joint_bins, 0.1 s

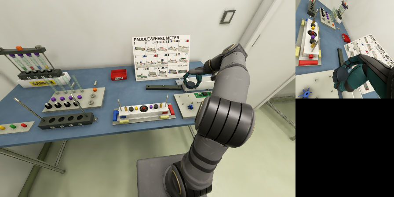R joints -8 8 -47 89 43 80 -84, 440 -130 155, 0 1 -100, 76 65 0, 41, tips 13 12 104, 21 64 105, 6 66 105. Torso joints 408. Base. Head -7 47. Camera 19 149 530, 68 -8 -73, -12 -99 0

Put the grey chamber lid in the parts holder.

137 131 125 132 131 129 117 82 128 128 128 128 128 128 128 128 128 128 128 128 128 128 128
